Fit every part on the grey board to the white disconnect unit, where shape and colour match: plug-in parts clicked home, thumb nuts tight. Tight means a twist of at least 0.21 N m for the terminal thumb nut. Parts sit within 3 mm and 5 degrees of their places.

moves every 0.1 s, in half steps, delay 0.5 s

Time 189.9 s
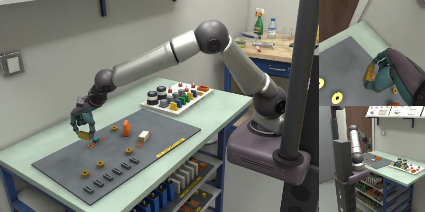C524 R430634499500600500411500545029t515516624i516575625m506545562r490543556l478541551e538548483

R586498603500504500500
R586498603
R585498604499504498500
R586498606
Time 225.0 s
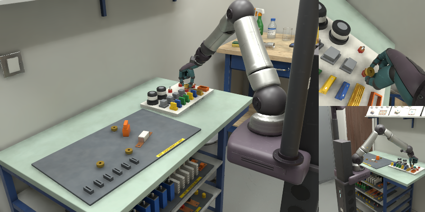C524 R528646641500600500419500559015t515527624i515569625m507545562r490543556l478542551e574545558

R457500500t500498500i500495499m500500502r500499501l500499501
R449500456i500499500m500499506r500499502l500500503
R480498437i500501500m500499507r500498506l501498505
R511498446t506503500i500501501m500500502
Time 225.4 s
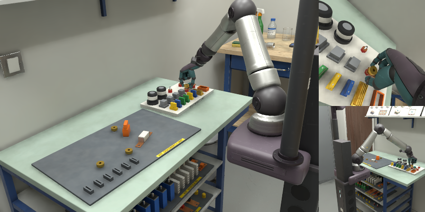C524 R530646640500600500418500558018t515526624i515574626m507545562r490543556l478542551e576544557

R546498497t504504500i500501501m500500502
R553498540t501501500m500500502r500500502l500500502
R522500559r500500502
R492500549m500500503r500500502e475528527
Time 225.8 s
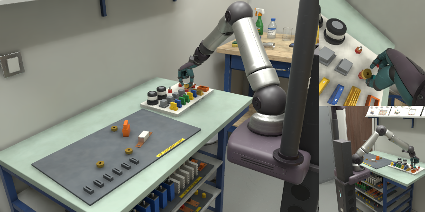C524 R527647643500600500419500558019t510521624i515567624m507544565r490542557l478541552e573546559

R457500500i500497499r500500502l501500501
R449498456r500500502
R480496437m499500502
R513498447l500499501
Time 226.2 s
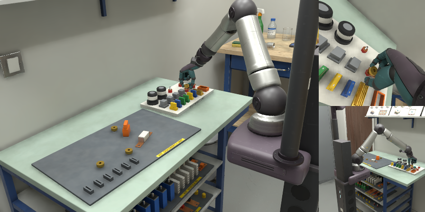C524 R529646639499600500418499557019t516524624i516573626m507544569r490541562l478540557e576544558

R545498496t503504500m500500501
R554500541t501501500m500500501
R522500559
R492500549t499500500
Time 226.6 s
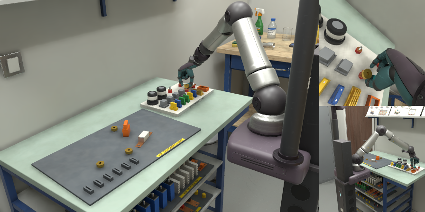C524 R526647643500600500419500558021t510520624i515569625m507543572r490541565l479540558e572546559

R457498500
R449498456
R480498437
R513498447t506504500
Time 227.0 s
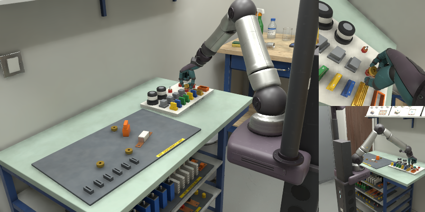C524 R529647639499600500418500557019t516524624i516573626m506543574r490540566l478539559e575544558

R546498497
R553500540t501501500
R521500557
R492500549
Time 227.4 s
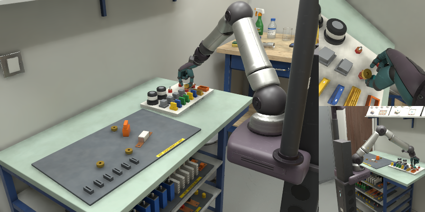C524 R527647643500600500419500558021t510521624i515569625m506543574r490540566l478539559e573546559

R457498500
R449498456e471488475
R480498437
R513498447
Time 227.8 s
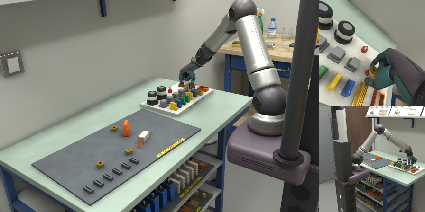C524 R529647639499600500418499557019t515524624i516573626m506543574r490540566l478539559e576544558

R546498495t503504499
R553500540t501501500
R522500559
R492500552
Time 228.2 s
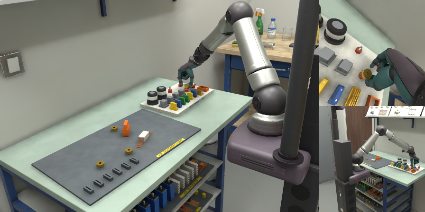C524 R526647643500600500419500558021t510520625i515569625m506543574r490540566l478539559e573546560

R457498500
R449498456
R480498437
R513498447
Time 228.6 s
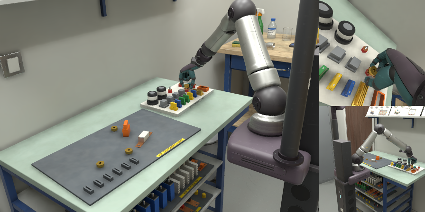C524 R529647639499600500418499557019t515525624i516573626m506543574r490540566l478539559e575544557

R546500495t503504499
R553500540t501501499
R521500557t499500500
R490500550t499500500
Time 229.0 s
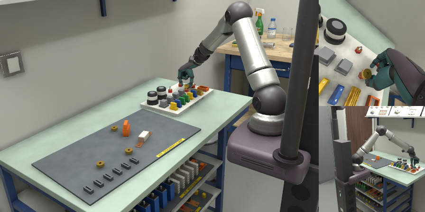C524 R527647643500600500419500558021t511521625i515569625m506543574r490540566l478539559e573546559

R457498500
R450498458
R481498439
R513498447t506504500
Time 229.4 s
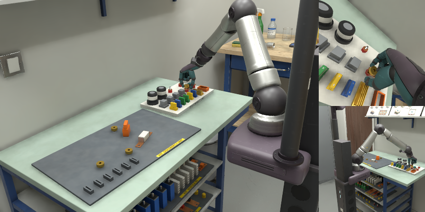C524 R529647639499600500418499557019t516525624i516573626m506543574r490540566l478539559e576544558

R545498496e516492495
R552498538t501501500
R524500557
R492502549
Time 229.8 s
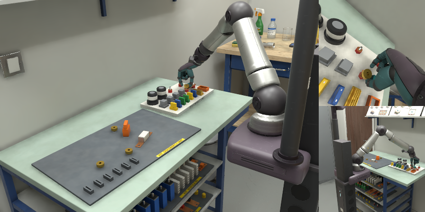C524 R527647643500600500419500558021t510521624i515569625m506543574r490540566l478539559e573546560

R457500500
R446498459
R461496452
hold
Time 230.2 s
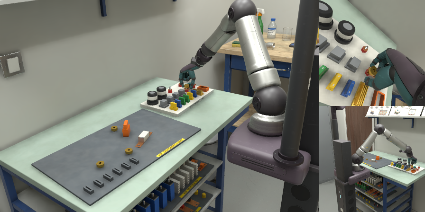C524 R529647639499600500418500557019t515524624i516573626m506543574r490540566l478539559e575544558

Rt504507499
R500500497t501503500
Rt500501500
R505498496t500499500
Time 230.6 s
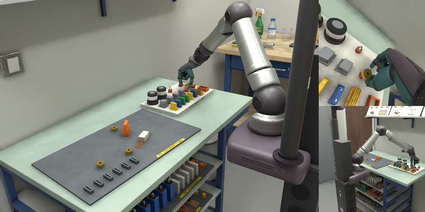C524 R526647643500600500419500558021t510520624i515569625m506543574r490540566l478539559e573547560

R519498485
R539498478
R554498504
R553498540
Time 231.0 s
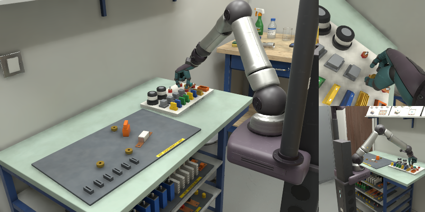C524 R523647639500600500418500558016t516525624i515569625m506543574r490540566l478539559e572545558

R521500557
R490500550
R457500500
R449498456
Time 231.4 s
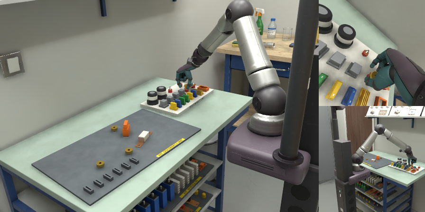C524 R526647638500600500419500558017t515524624i515569625m506543574r490540566l478539559e574544556

R480498437t500501500
R513498447
R546500497t503504500
R553500540t501501500
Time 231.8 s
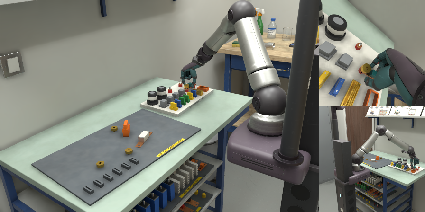C524 R530647645500600500419500558017t515524624i515570625m506543574r490540566l478539559e575547561

R522500559e492526532
R492500549
R457498500
R449498456
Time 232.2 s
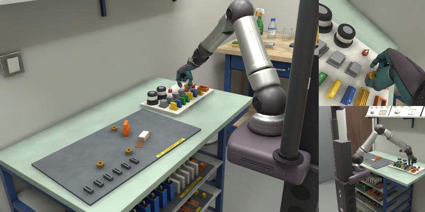C524 R526647638500600500418500558018t515524624i515569625m506543574r490540566l478539559e574544557

R480498437
R511498446
R545498496t503504500
R553498540t501501500
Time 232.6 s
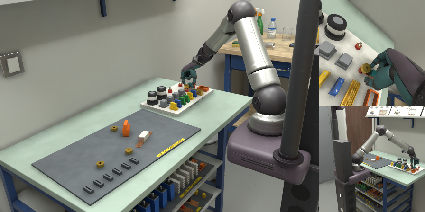C524 R530647645500600500419500558017t516525624i515570625m506543574r490540566l478539559e574547561

R522500559t499500500
R492502549t499500500
R457500500
R449498456
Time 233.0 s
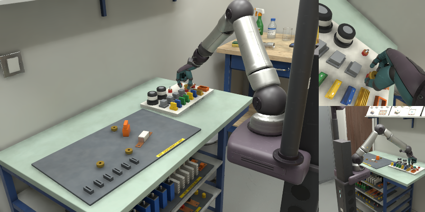C524 R526647637500600500418500558018t515523624i515569625m506543574r490540566l478539559e574544557

R480496437
R513496447t506504500
R546498497
R553500540t501501500
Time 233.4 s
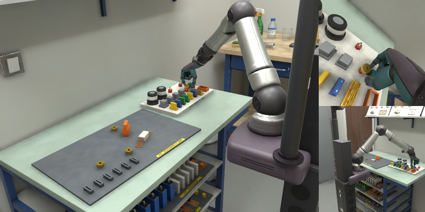C524 R530647645500600500419500558017t515524624i515570625m506543574r490540566l478539559e575547561

R522500559
R492502549
R457500500
R449498456e471488475
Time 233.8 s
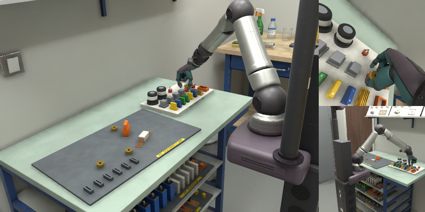C524 R526647637500600500418500558018t514523625i515569625m506543574r490540566l478539559e574544557

R480496437
R513498447
R546498495t503504499
R553500540t501501500
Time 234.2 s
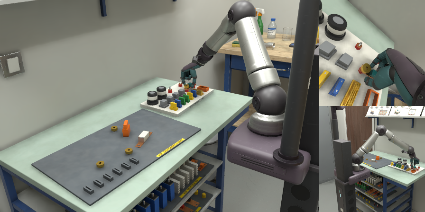C524 R530647645500600500419500558017t515524625i515570625m506543574r490540566l478539559e575547561

R522500559
R492500552t499500500
R457498500
R449498456
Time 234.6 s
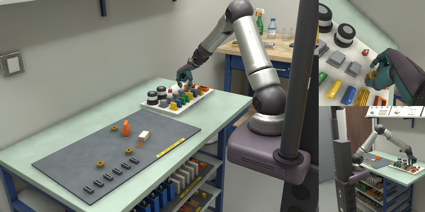C524 R526647637500600500418500558018t515523625i515569625m506543574r490540566l478539559e573544557

R480498437
R513498447t506504500
R545498496
R553498540t501501500
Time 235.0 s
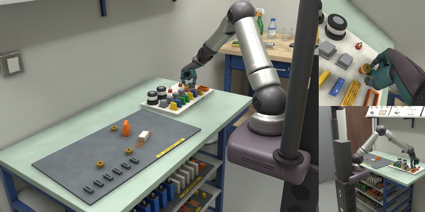C524 R530648645500600500419500558017t515524624i515570625m506543574r490540566l478539559e575547561

R522500559
R492502549
R457500500
R449498456
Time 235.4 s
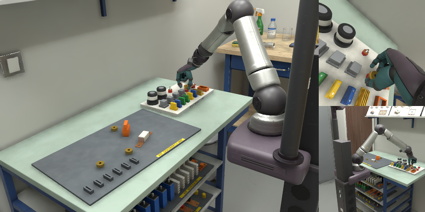C524 R526647638500600500418500558018t514524624i515569625m506543574r490540566l478539559e574544557

R480496437
R513498447
R545498496t503504499
R553500540t501501500e511514521
